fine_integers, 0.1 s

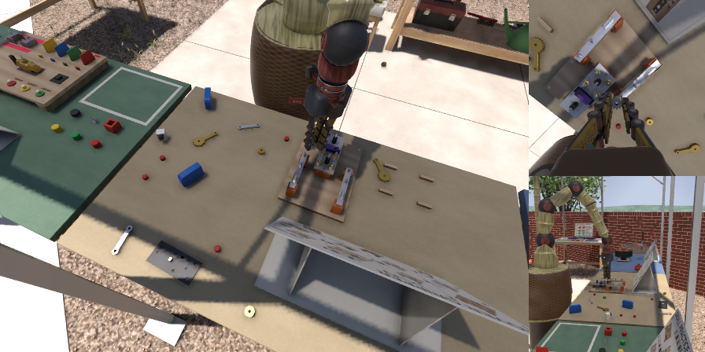R 471 33 962, 2 -1 -100, 49 -87 2, 18. Base. Camera 950 -89 1501, -55 -1 -83, -7 100 4
47074,3284,96157,30216,7932,191,1843,0,0,0

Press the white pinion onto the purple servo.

44479,8886,96124,31074,4580,135,932,18,8,1
